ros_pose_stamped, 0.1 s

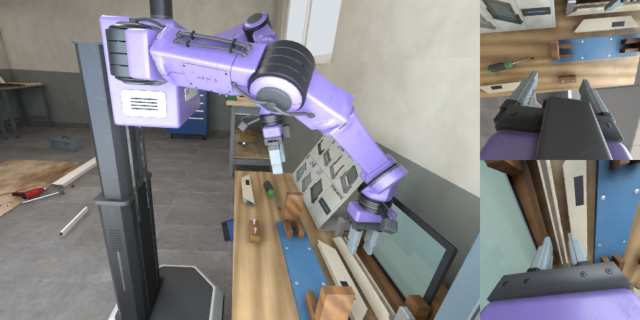R 607 -269 82, 0 0 -100, -100 -2 0, 32. L 405 -97 234, 25 -6 -97, -25 -97 0, 85. Base. Camera 274 -750 496, 2 93 -37, 100 0 5
right_pose: {position: {x: 0.6069, y: -0.2687, z: 0.0820}, orientation: {x: -0.714, y: 0.700, z: 0.001, w: 0.001}}
right_gripper: {position: 0.0323}
left_pose: {position: {x: 0.4053, y: -0.0972, z: 0.2337}, orientation: {x: 0.984, y: -0.123, z: 0.129, w: 0.016}}
left_gripper: {position: 0.0850}
base: {forward: 0.0000, left: 0.0000, turn_left: 0.000}

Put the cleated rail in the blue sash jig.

right_pose: {position: {x: 0.6070, y: -0.2729, z: 0.0748}, orientation: {x: -0.714, y: 0.700, z: 0.001, w: 0.001}}
left_pose: {position: {x: 0.4054, y: -0.0973, z: 0.2339}, orientation: {x: 0.984, y: -0.123, z: 0.129, w: 0.016}}
